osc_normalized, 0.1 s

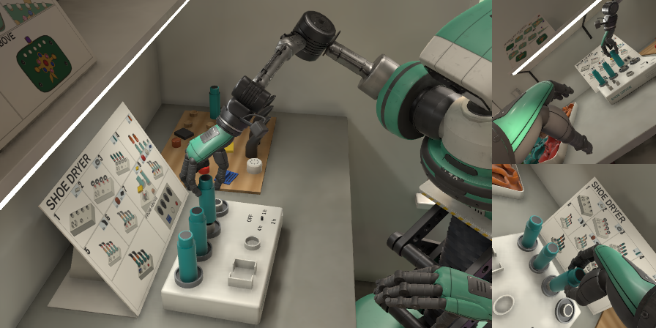R 667 -226 175, 1 2 -100, 98 -21 1, 28, tips 14 25 124, 23 67 125, 5 68 126, -10 43 56, -22 42 51. L 553 246 192, 41 -46 -79, -53 59 -62, 96, tips 15 12 123, 21 -106 124, 4 -106 125, -13 -107 122, -28 -104 102. Base. Camera 1053 578 806, -43 -72 -54, -86 51 1

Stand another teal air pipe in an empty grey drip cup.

[-0.002, 0.002, -0.013, -0.004, -0.006, 0.000, 0.72, 0.000, 0.000, 0.000, 0.000, 0.000, 0.000, 0.000, 0.000, 0.000, 0.000, 0.000, 0.000, 0.000, 0.000, 0.000, 0.000, 0.000, 0.000, 0.000, 0.000, 0.000, -1.00, 0.000, 0.000, 0.000, 0.000, 0.000, 0.000, 0.000, 0.000, 0.000, 0.000, 0.000, 0.000, 0.000, 0.000, 0.000, 0.000, 0.000, 0.000]
